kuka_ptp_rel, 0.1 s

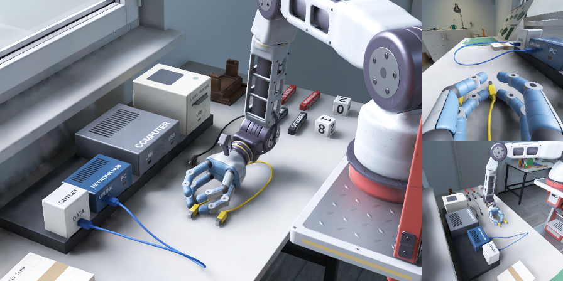R joints 39 87 87 58 79 -85, 629 -72 768, 12 96 -24, 99 -13 0, 15, tips 18 -16 146, 18 15 145, -18 15 146, -18 -15 145. Torso joints 537. Base. Camera 11 1011 1661, 41 -76 -51, -87 -49 2

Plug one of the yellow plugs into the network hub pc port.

GRIP(12.8)
SET_thumb({thumb_x 0.0, thumb_y 3.6, thumb_z 0.5})
SET_index({index_x 0.0, index_y -3.4, index_z -0.1})
SET_middle({middle_x 0.0, middle_y -3.7, middle_z -0.1})
SET_ring({ring_x 0.0, ring_y 3.2, ring_z -0.1})
